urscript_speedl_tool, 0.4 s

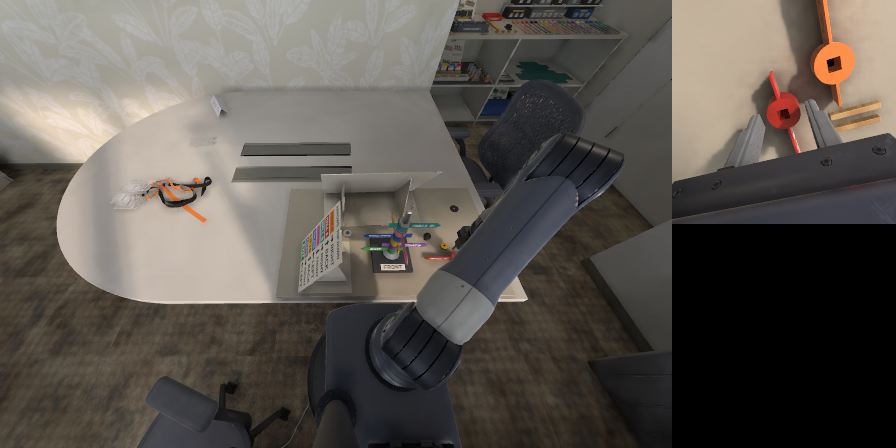R 464 771 375, 0 100 0, 0 0 -100, 49. Base. Head 0 56. Camera 818, 0 83 56, 100 0 0

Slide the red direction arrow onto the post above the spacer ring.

speedl(in_tool([-0.002, -0.002, 0.023, 0.00, 0.00, 0.00]), a=5)
rq_move(142)
set_base([0.000, 0.000, 0.000])
set_head([0.00, 0.00])
